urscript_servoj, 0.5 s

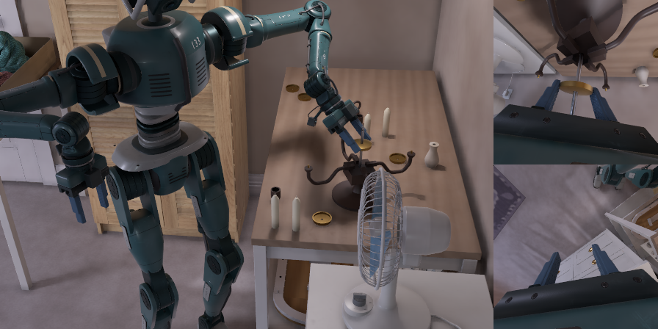R joints 79 95 -73 130 -88 89 -161, 316 -376 1082, 9 2 -100, -29 96 -1, 60. L joints 75 89 -100 131 25 -58 84, 429 397 1007, 67 22 -71, -30 95 1, 58. Torso joints 488. Base. Camera 1464 -779 1940, -68 50 -54, 61 79 -3
servoj([1.3724, 1.6562, -1.2818, 2.2768, -1.5324, 1.5486, -2.8113]) # right
rq_move(115) # right
servoj([1.3151, 1.5486, -1.7445, 2.2866, 0.4408, -1.0187, 1.4622]) # left
rq_move(122) # left
set_torso([0.488])
set_base([0.000, 0.000, 0.0000])

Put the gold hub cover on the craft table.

servoj([1.3937, 1.5997, -1.6318, 2.3428, 0.6332, -1.0972, 1.3234]) # left
rq_move(130) # left
set_base([0.000, 0.000, -0.0001])
